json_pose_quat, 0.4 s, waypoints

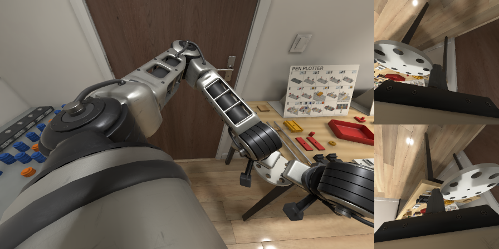R 447 35 904, 54 14 -83, -26 96 0, 0. L 407 169 904, 53 16 -83, -28 96 1, 0. Base. Head 58 42. Camera 84 71 1272, 39 63 -67, 85 -53 0
{"right": {"position": [0.447, 0.035, 0.904], "rotation": [0.290, -0.128, 0.948, 0.037], "gripper": 0.000}, "left": {"position": [0.407, 0.169, 0.904], "rotation": [0.289, -0.134, 0.947, 0.045], "gripper": 0.000}, "base": [0.000, 0.000, 0.000], "head": [1.014, 0.732]}

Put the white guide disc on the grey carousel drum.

{"right": {"position": [0.446, 0.037, 0.905], "rotation": [0.290, -0.130, 0.947, 0.041]}, "left": {"position": [0.408, 0.167, 0.905], "rotation": [0.290, -0.133, 0.947, 0.041]}, "base": [-0.017, 0.000, -0.030], "head": [1.013, 0.732]}
